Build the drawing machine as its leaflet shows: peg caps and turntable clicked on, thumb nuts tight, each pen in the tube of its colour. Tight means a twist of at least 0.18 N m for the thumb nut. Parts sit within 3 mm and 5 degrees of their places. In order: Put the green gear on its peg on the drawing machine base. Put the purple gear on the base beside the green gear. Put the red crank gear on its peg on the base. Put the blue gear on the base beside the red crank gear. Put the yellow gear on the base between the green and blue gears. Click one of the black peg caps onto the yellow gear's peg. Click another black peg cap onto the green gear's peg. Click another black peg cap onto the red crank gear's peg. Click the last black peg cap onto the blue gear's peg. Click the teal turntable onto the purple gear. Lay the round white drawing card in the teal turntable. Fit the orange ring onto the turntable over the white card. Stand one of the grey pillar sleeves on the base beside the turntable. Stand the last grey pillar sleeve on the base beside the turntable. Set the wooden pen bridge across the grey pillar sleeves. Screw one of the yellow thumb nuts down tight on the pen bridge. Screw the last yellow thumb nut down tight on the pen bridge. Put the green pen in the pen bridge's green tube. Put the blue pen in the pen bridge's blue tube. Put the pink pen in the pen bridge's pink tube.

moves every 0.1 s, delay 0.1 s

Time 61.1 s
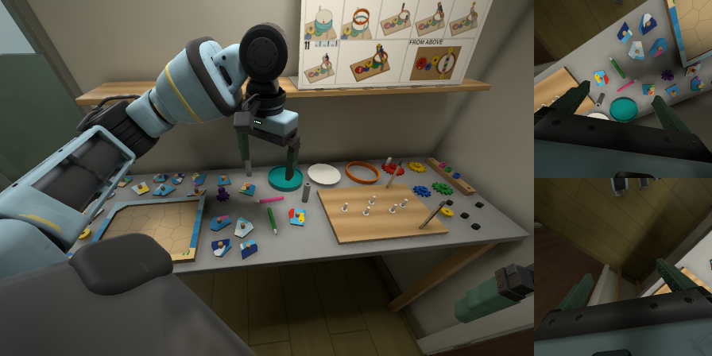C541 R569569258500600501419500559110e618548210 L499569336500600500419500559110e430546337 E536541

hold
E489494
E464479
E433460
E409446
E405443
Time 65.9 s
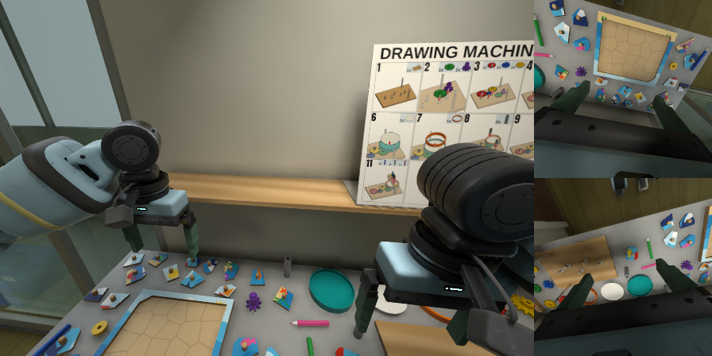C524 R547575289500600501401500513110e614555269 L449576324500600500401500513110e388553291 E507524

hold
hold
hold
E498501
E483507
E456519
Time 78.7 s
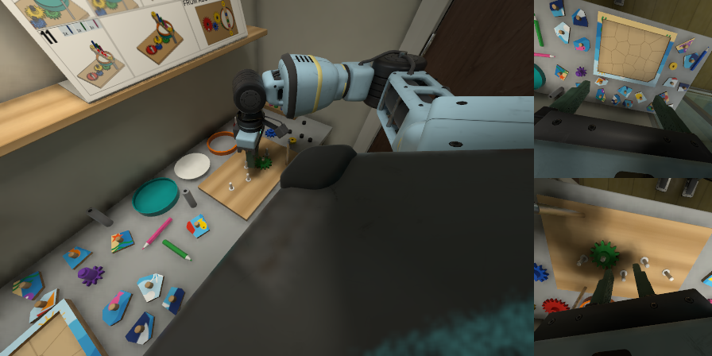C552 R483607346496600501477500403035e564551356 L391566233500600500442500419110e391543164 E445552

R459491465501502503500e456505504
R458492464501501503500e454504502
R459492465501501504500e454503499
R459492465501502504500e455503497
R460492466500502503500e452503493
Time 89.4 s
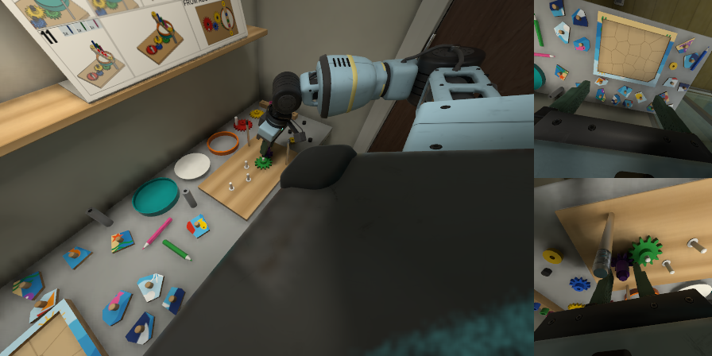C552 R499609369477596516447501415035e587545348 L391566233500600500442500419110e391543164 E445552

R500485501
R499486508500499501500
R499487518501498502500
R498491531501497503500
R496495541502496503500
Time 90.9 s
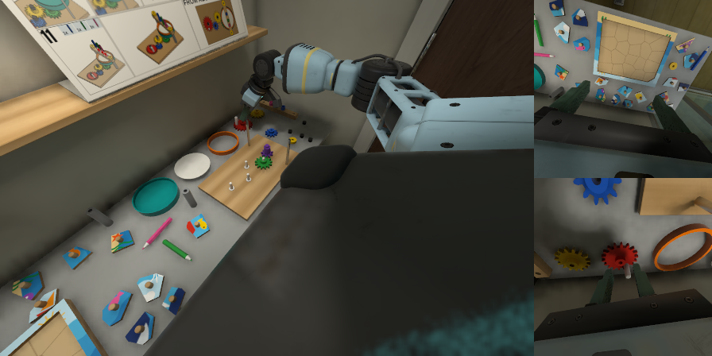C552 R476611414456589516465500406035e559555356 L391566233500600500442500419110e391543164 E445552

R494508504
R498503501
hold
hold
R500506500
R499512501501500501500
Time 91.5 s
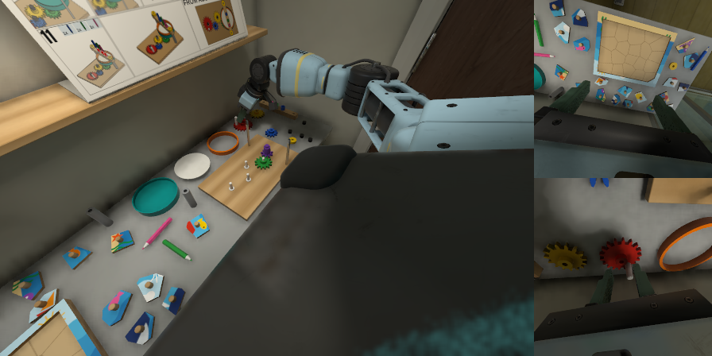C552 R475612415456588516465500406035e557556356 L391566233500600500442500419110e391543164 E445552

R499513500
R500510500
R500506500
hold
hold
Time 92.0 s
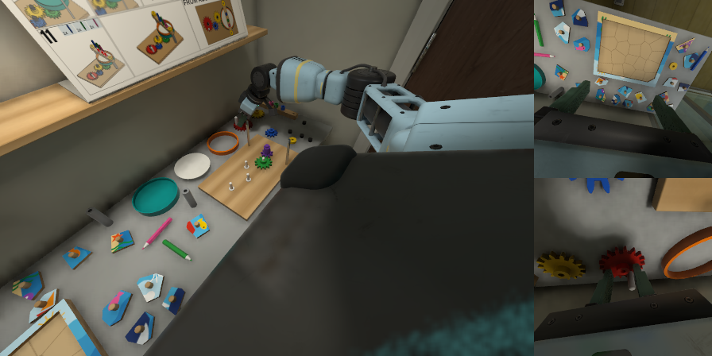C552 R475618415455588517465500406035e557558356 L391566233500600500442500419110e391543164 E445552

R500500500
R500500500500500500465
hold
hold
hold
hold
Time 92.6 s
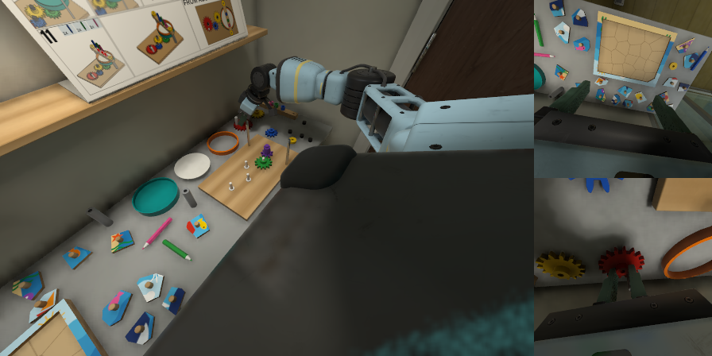C552 R475618415455588517465500406020e557558356 L391566233500600500442500419110e391543164 E445552

hold
R500496500
R501492499500499500500
R504485495500496500500
R509481490500492500500
R515481486500487500500
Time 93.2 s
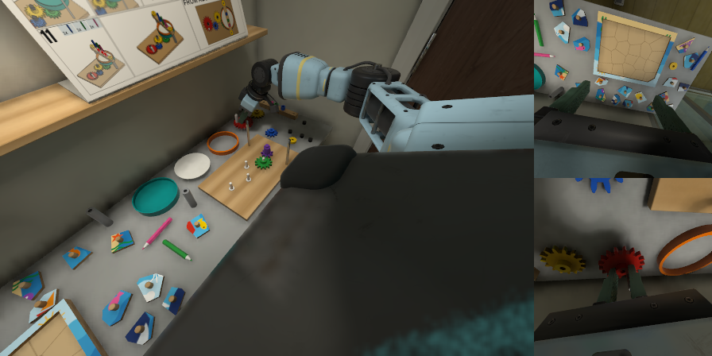C552 R477612413454588515471501404020e560556356 L391566233500600500442500419110e391543164 E445552

R519485482499483500500
R520487480499481500500
R520487479499481500500
R521487479499481500500
R521487479500481500500
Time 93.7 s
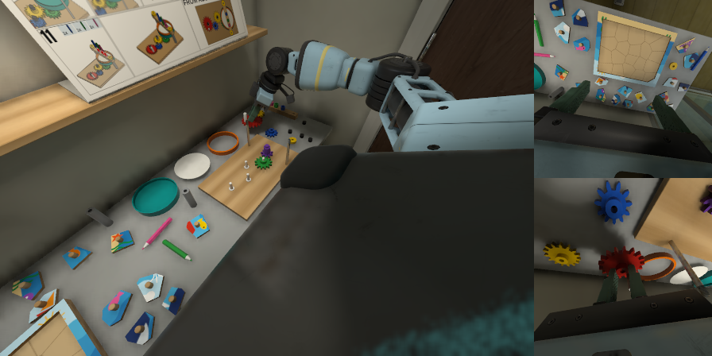C552 R488603401452588497508501400020e572552354 L391566233500600500442500419110e391543164 E445552

R521487479500481500500
R521487479499481500500
R518489478499481500500
R513492476500481499500
R508495473500481499500
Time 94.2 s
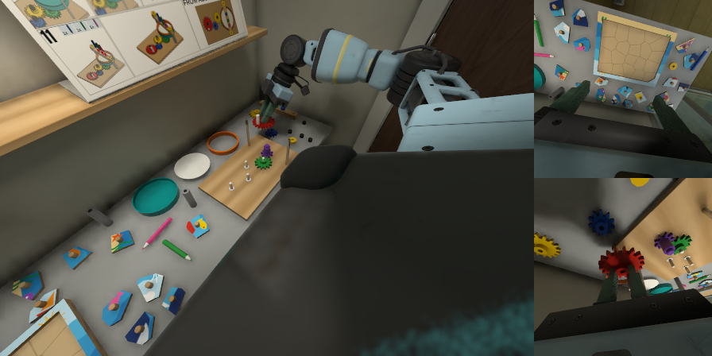C552 R497598390456588482539501408020e581548351 L391566233500600500442500419110e391543164 E445552

R503497469499481500500
R501499468499482500500
R500500468499482500500
R500500468500481500500
R500500468500481500500e501497500
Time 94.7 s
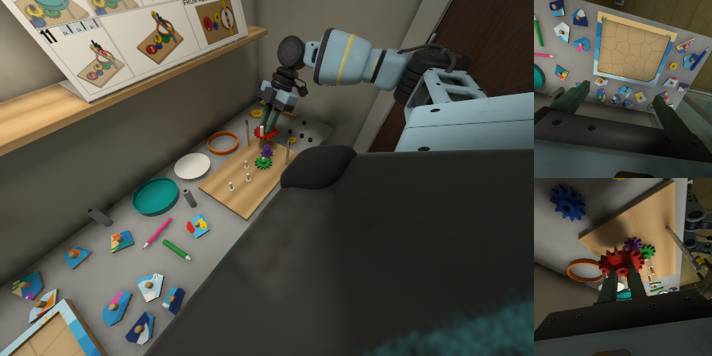C552 R498598371467588467572501430020e583547350 L391566233500600500442500419110e391543164 E445552

R500500468500481500500e498497501
R500499468499481500500
R500500468499482500500
R499500469500482500500
R495501471500481500500
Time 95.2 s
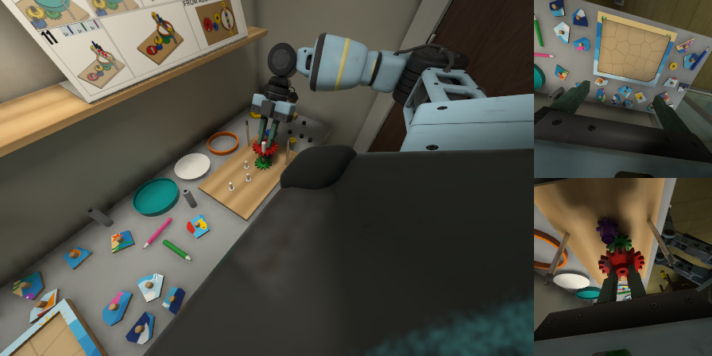C552 R498598355479588458590501456020e581547351 L390566233500600500442500419110e391543164 E445552

R491501474499481500500
R485503478499482500500
R480504481500482500500
R478504482500481500500
R478504482500481500500e465508507
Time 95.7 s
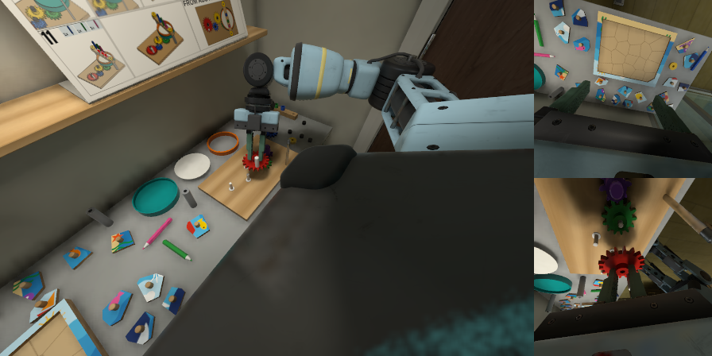C552 R488600342497588453600501494020e567553355 L390566233500600500442500419110e391543164 E445552

R478505483500482500500
R477505483501482500500
R477505483500482500500
R479505484500483500500
R484507487500486501500
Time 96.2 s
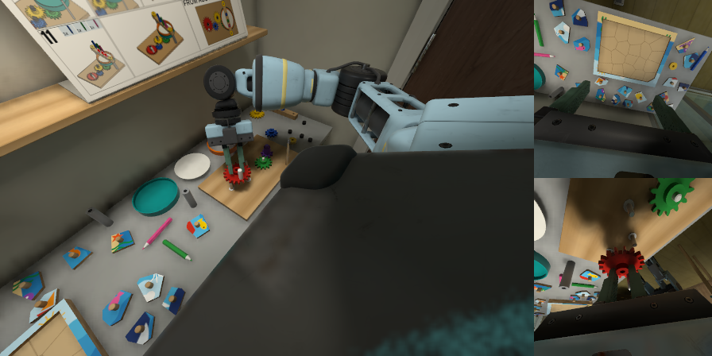C552 R476603333512588455596501527020e548558356 L391566233500600500442500419110e391543164 E445552

R489509491500491501500
R495506496500496500500
R499502499
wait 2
R499501500
R499503501
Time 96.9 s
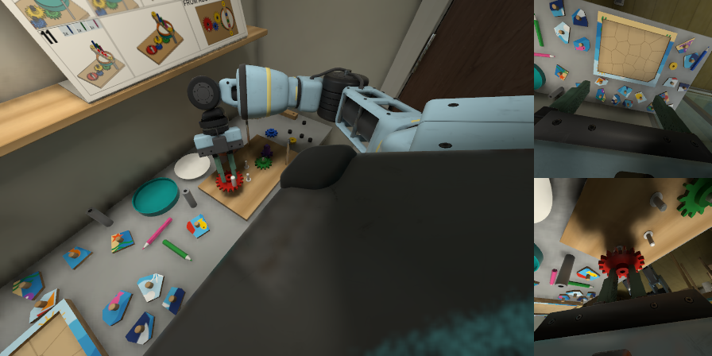C552 R474605332515588456594501533020e543560356 L391566233500600500442500419110e391543164 E445552

R499504501499500500500
R500505501
R500506500
R500506500
R500505500
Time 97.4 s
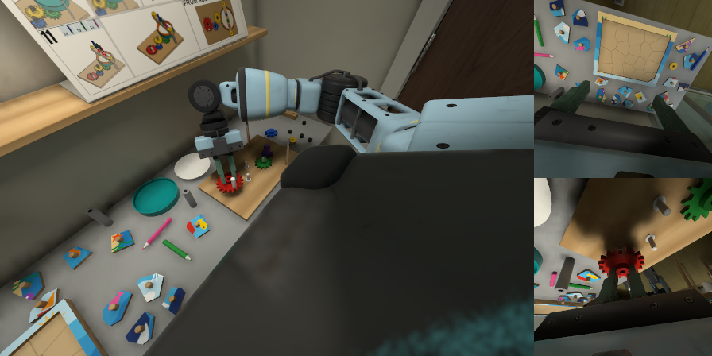C552 R474608332515588455594501533020e543561355 L391566233500600500442500419110e391543164 E445552

R500505500
R500505500
R500506500
R500506500
R500506500
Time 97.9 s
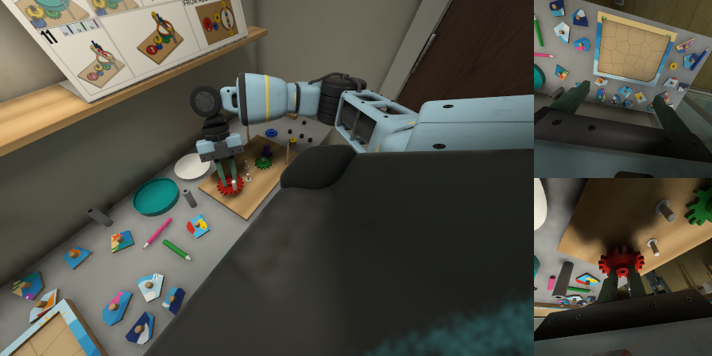C552 R474610332515588455594501533020e543562355 L391566233500600500442500419110e391543164 E445552

R500505500
R500505500
R500506500
R500506500
R500504500
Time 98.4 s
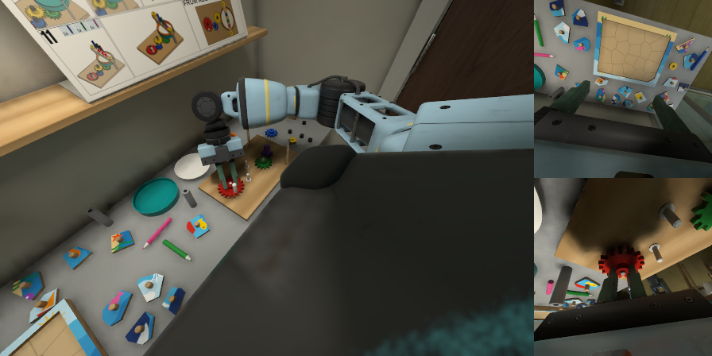C552 R474614332515588455594501533020e543563355 L391566233500600500442500419110e391543164 E445552

hold
hold
R500500500
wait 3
R500500500500500500515
R500500500500500500510
hold
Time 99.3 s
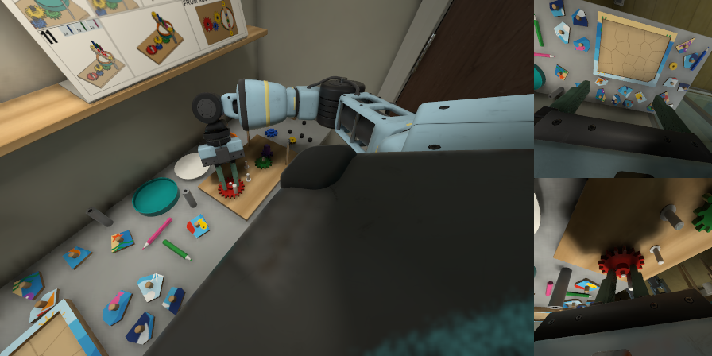C552 R474614332515588455594501533030e543563355 L391566233500600500442500419110e391543164 E445552

hold
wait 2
R500496500500500500505
R500491501
R504485507502502501500
R511482514503504501500
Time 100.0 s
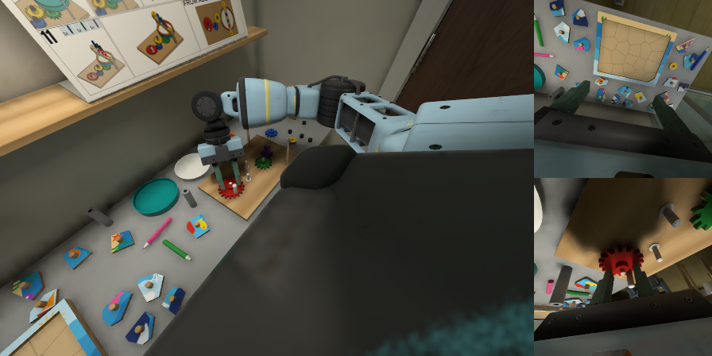C552 R474611332514588455595501533035e544562355 L391566233500600500442500419110e391543164 E445552

R519484523505508501500
R526487532507511502500
R529488537508512502500
R531488538508512501500
R530489537509512501500
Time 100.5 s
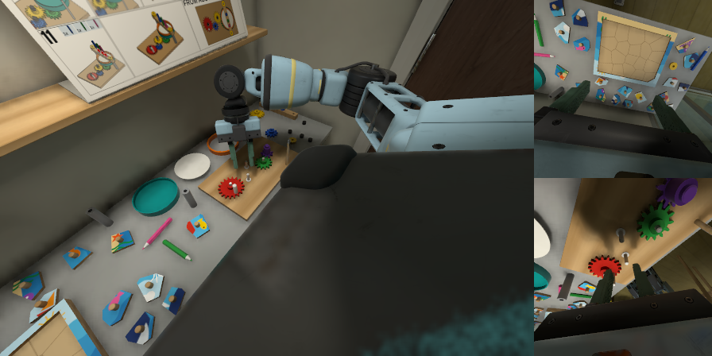C552 R488602350503594466599501513035e562555356 L391566233500600500442500419110e391543164 E445552

R528491537509512501500
R523496538508511500500
R517502540508511499500e514491497
R512508544508512499500
R508512548509512499500
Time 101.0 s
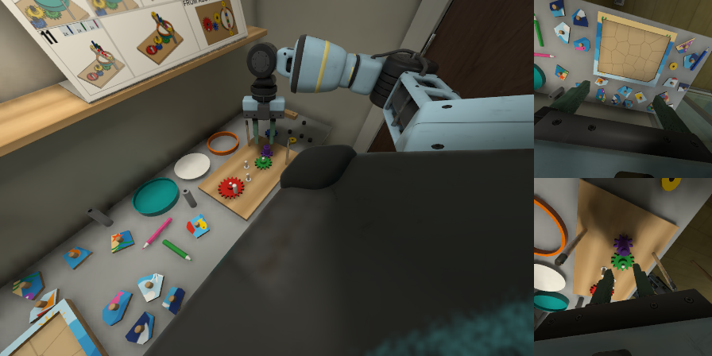C552 R500601371497598481600501491035e573549354 L391566233500600500442500419110e391543164 E445552

R507515549509512498500
R506515548509512498500
R506516547509512498500
R506516543508511498500
R505516531506508498500
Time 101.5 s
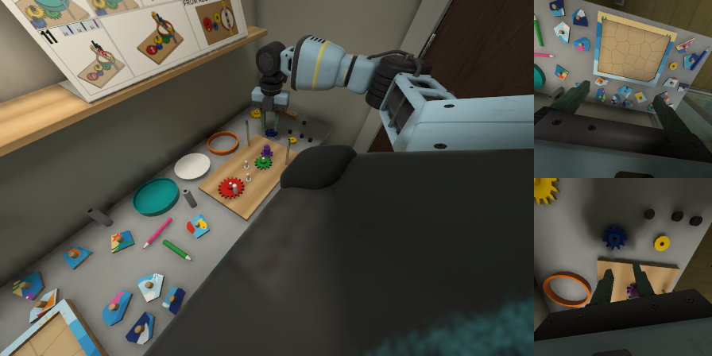C552 R504610397498600496595501469035e567552355 L391566233500600500442500419110e391543164 E445552

R502515518504504499500
R500509508
R500503502501501500500
hold
hold
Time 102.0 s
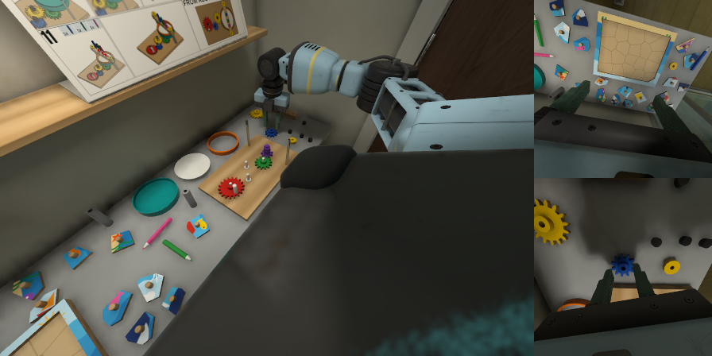C552 R505614402499600500594501465035e566554355 L391566233500600500442500419110e391543164 E445552

R499506500
R498512500
R498514499500499499500
R500511499
R500506500500500500500
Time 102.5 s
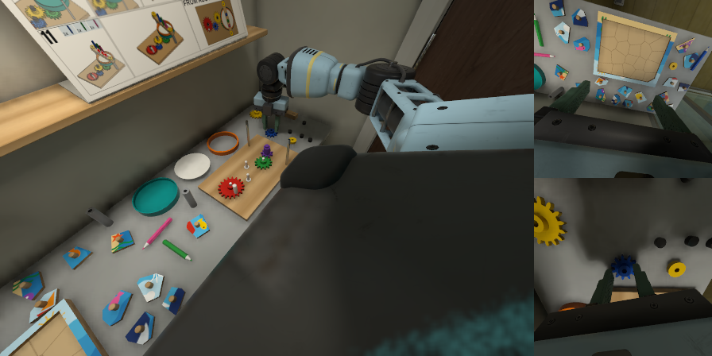C552 R504619402500600500594500465035e564556355 L391566233500600500442500419110e391543164 E445552

hold
R500500500
hold
R500500500500500500465
hold
hold
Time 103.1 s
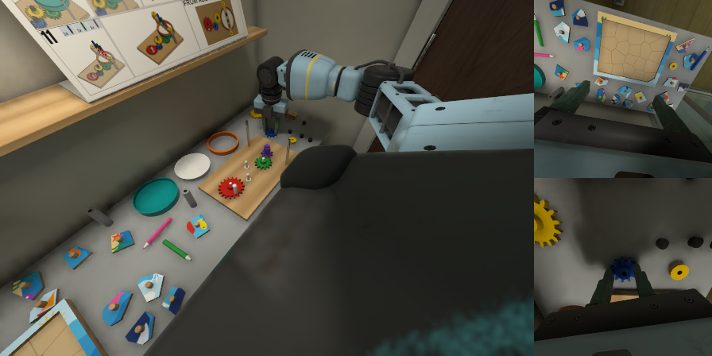C552 R504619402499600500594500465024e564556355 L391566233500600500442500419110e391543164 E445552

hold
hold
hold
R500496500
R500491499
R497484491
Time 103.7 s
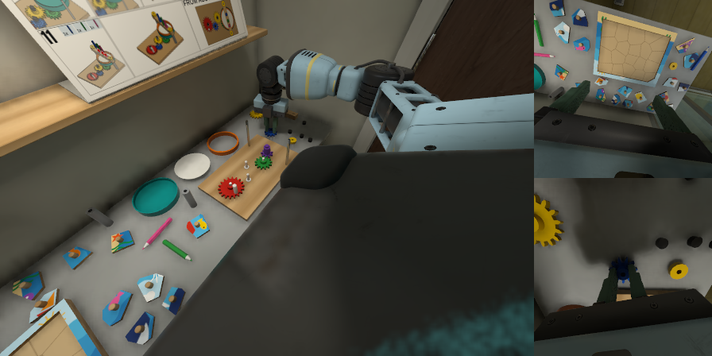C552 R504617402499600500594500465020e565555355 L391566233500600500442500419110e391543164 E445552

R494478481
R491476469e511488499
R488477460
R486478455
R486480453
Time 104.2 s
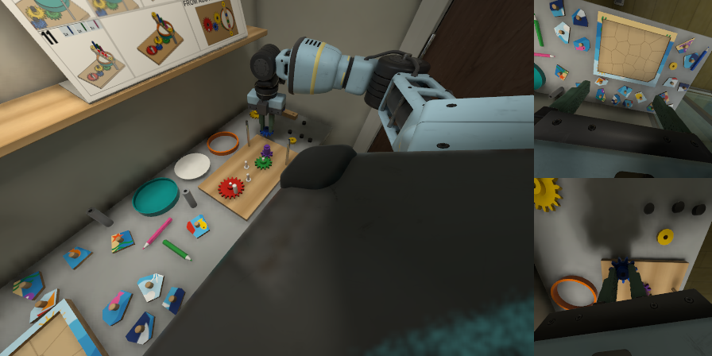C552 R498605384499600500594501465020e570551354 L390566233500600500442500419110e391543164 E445552

R485484452
R485491451499501500500
R485498450
R485504450
R485508452500500500500
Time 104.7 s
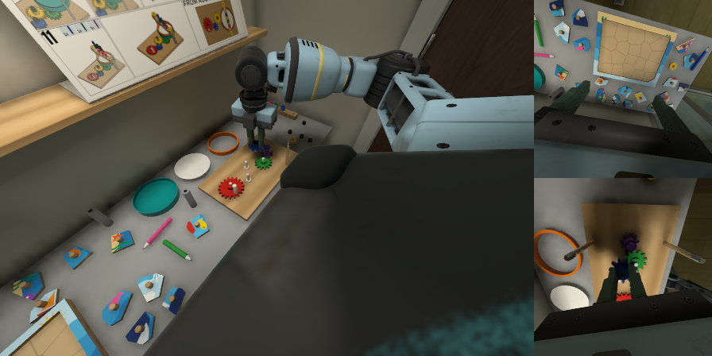C552 R490602355499600500593501464020e567552355 L390566233500600500442500419110e391543164 E445552

R486509455e485505503
R490509466
R493509478
R497507489
hold
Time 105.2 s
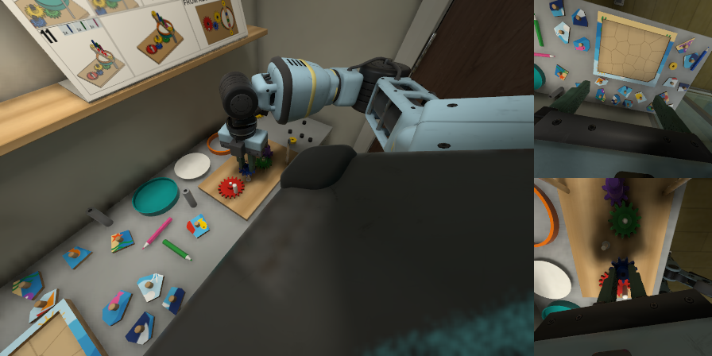C552 R486606341500600500593501464020e561554356 L391566233500600500442500419110e391543164 E445552

R500500500
hold
R500500500
R500502500
R501504500
R501505500
R500505500501499501500
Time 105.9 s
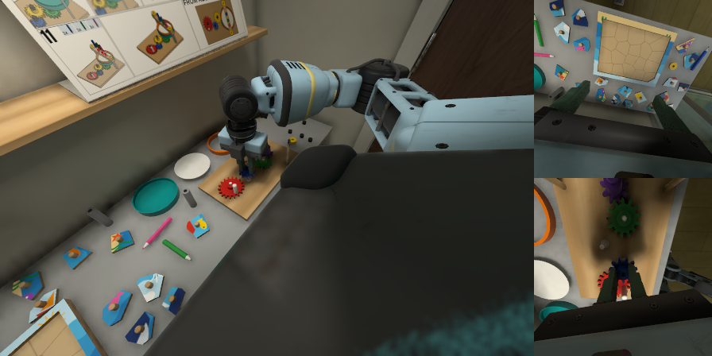C552 R486607341500600500593500464020e562555356 L391566233500600500442500419110e391543164 E445552

R500505500
R500505500500500500500
R500506500
R500506500
R500506500
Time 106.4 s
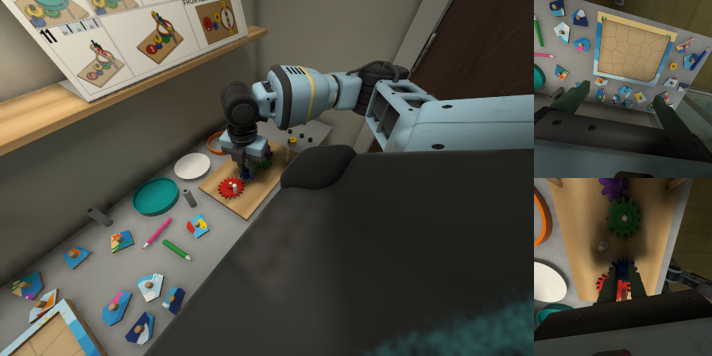C552 R486610341499600501594501465020e562556355 L391566233500600500442500419110e391543164 E445552

R500505500
R500505500
R500505500
R500506500
R500506500
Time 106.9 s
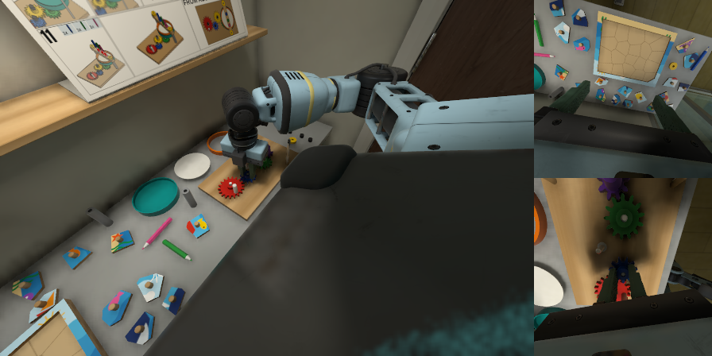C552 R486613341499600501594501465020e562557355 L391566233500600500442500419110e391543164 E445552

R500505500
R500505500
hold
hold
hold
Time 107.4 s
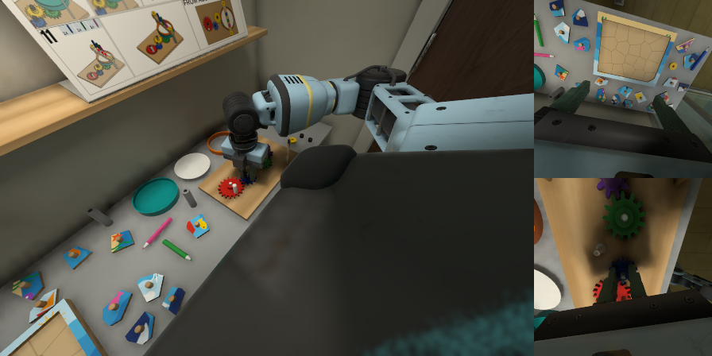C552 R486615341499600501594501465020e562557355 L391566233500600500442500419110e391543164 E445552

R500500500
hold
hold
hold
R500500500500500500515
R500500500500500500510
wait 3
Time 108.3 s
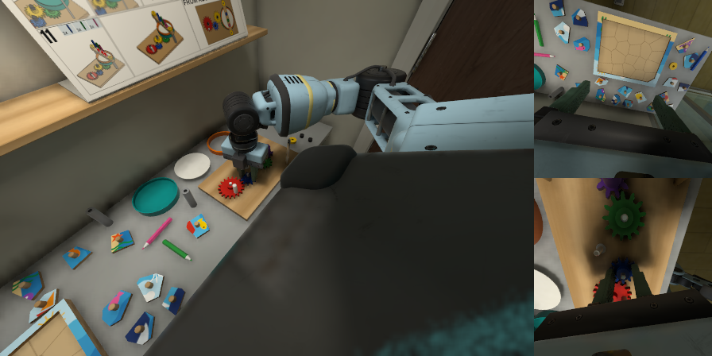C552 R486615341499600501594501465030e562557355 L391566233500600500442500419110e391543164 E445552

hold
R500496500500500500505
R500490501
R504485508501498500500
R510483518503495499500
R517485530505492498500
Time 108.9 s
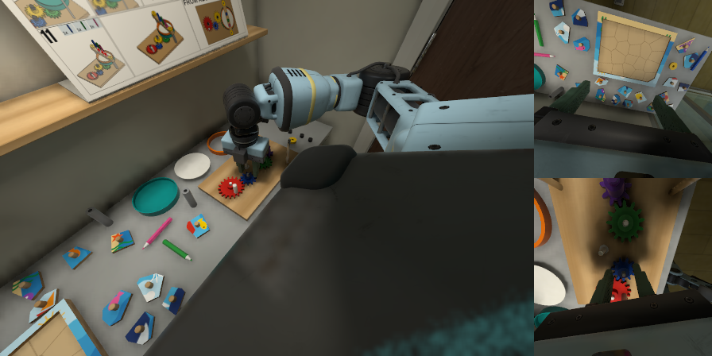C552 R488609345499600503595501468035e564555355 L391566233500600500442500419110e391543164 E445552

R521488540506490498500
R522490546506489498500
R520492549507488498500
R513495551508488499500
R508498552508488499500
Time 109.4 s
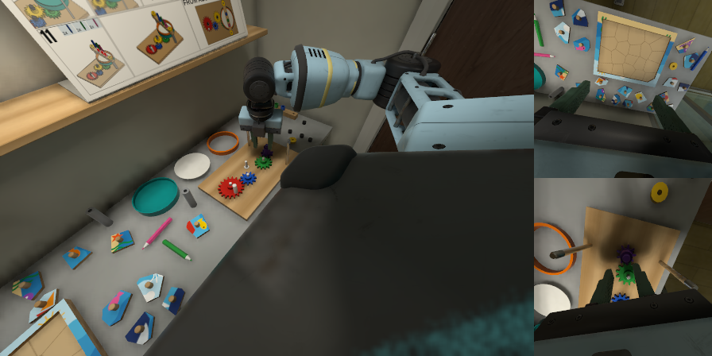C552 R498604370501599515599501489035e574550353 L391566233500600500442500419110e391543164 E445552

R504499552508488499500
R502500553508488500500
R502500553508488501500
R501500553508488501500e497498501
R499501553508488501500
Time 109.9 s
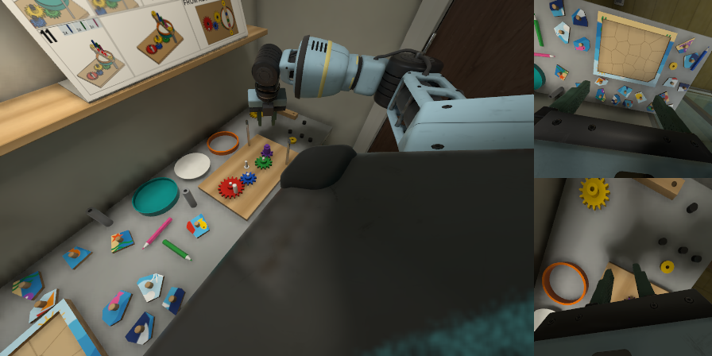C552 R500604399496596529599501512035e573550353 L391566233500600500442500419110e391543164 E445552

R495503552508488501500
R489506550508488502500
R483509548508488503500
R480511546507488502500
R479513542507489502500
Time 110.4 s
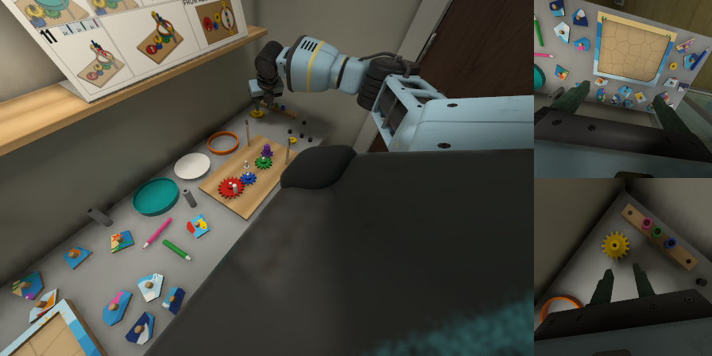C552 R494607426486591539594501534035e561554356 L391566233500600500442500419110e391543164 E445552

R483514531506492502500
R490514518504495502500
R495509508
hold
hold
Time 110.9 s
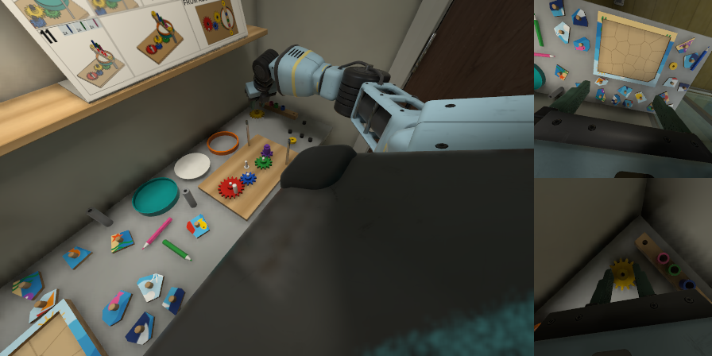C552 R490612436480588543591501541035e553557356 L391566233500600500442500419110e391543164 E445552

hold
R497506499
R495511499
R496512499
R498510500
